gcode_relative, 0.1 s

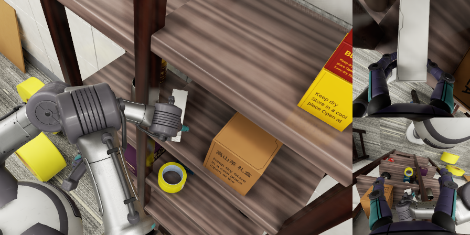R 173 -88 242, 0 0 -100, -31 95 0, 83, tips 0 -50 96, 8 49 97, -8 49 97. L 427 -43 44, 46 17 -87, 52 -85 11, 38, tips 0 26 95, 8 -24 97, -8 -24 96. Camera 67 -277 705, 49 31 -82, 65 -75 10

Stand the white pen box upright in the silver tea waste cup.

T2 G91 G1 X-7.5 Y-5.4 Z5.3 A-2.0 B0.4 C0.0 S23.6
